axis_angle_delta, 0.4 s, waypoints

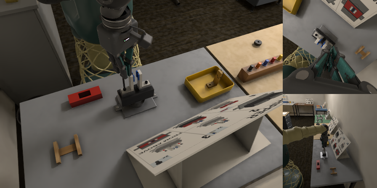R 691 -27 193, 0 0 -100, 48 -88 0, 4. Camera 1069 -88 601, -55 17 -81, 30 96 0

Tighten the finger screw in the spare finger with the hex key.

position: 0.0 0.0 0.0; rotation: 0.01 0.00 -1.00 43.0; gripper: 0.0
